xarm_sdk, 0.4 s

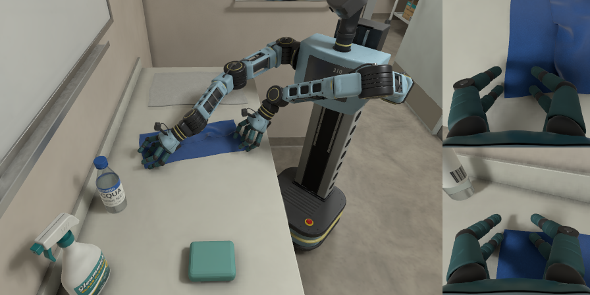R 808 -300 927, 80 -34 -50, -40 -92 0, 45, tips 19 -31 131, 19 31 131, -19 31 131, -19 -31 131. L 500 -110 925, 49 -29 -82, -51 -86 0, 46, tips 19 31 131, 19 -31 131, -19 -31 131, -19 31 131. Camera 1187 422 1657, -55 -51 -66, -69 73 1
right.set_servo_cartesian([808.5, -300.4, 927.5, 179.8, -60.2, -23.2])
right.set_gripper_position(345)
right.move_thumb(18.6, -31.1, 130.9)
right.move_index(18.6, 30.5, 130.6)
right.move_middle(-18.6, 30.8, 131.0)
right.move_ring(-18.6, -30.9, 131.1)
left.set_servo_cartesian([500.5, -109.8, 925.2, -179.7, -34.9, -30.7])
left.set_gripper_position(349)
left.move_thumb(18.6, 31.1, 131.2)
left.move_index(18.6, -31.0, 130.6)
left.move_middle(-18.6, -30.6, 131.2)
left.move_ring(-18.6, 31.1, 130.9)

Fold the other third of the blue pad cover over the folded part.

right.set_servo_cartesian([807.3, -302.2, 926.3, 179.5, -60.1, -22.9])
right.set_gripper_position(272)
right.move_thumb(18.6, -26.0, 130.9)
right.move_index(18.6, 26.5, 130.6)
right.move_middle(-18.6, 25.9, 131.0)
right.move_ring(-18.6, -26.0, 131.1)
left.set_servo_cartesian([500.0, -111.9, 923.6, -179.7, -34.8, -30.7])
left.set_gripper_position(269)
left.move_thumb(18.6, 26.0, 131.2)
left.move_index(18.6, -25.5, 130.8)
left.move_middle(-18.6, -25.8, 131.1)
left.move_ring(-18.6, 26.0, 130.9)
